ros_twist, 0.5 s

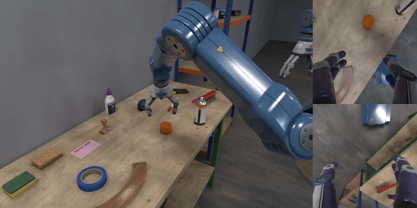R 547 -224 1242, 0 0 -100, 0 100 0, 126, tips 0 -75 146, 12 74 147, -12 74 147. L 571 398 1111, 25 -11 -96, -27 -96 4, 87, tips 0 52 147, 12 -53 148, -12 -53 148. Camera -250 622 1558, 87 -21 -44, -23 -97 1

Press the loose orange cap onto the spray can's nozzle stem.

right_twist: {linear: {x: 0.000, y: -0.001, z: 0.000}, angular: {x: 0.00, y: 0.00, z: 0.00}}
right_gripper: {position: 0.126}
right_thumb: {thumb_x: 0.000, thumb_y: 0.000, thumb_z: 0.000}
right_index: {index_x: 0.000, index_y: 0.000, index_z: 0.000}
right_middle: {middle_x: 0.000, middle_y: 0.000, middle_z: 0.000}
left_twist: {linear: {x: 0.142, y: -0.044, z: -0.110}, angular: {x: -0.13, y: -0.44, z: -0.34}}
left_gripper: {position: 0.106}
left_thumb: {thumb_x: 0.000, thumb_y: 0.000, thumb_z: 0.000}
left_index: {index_x: 0.000, index_y: 0.000, index_z: 0.000}
left_middle: {middle_x: 0.000, middle_y: 0.000, middle_z: 0.000}
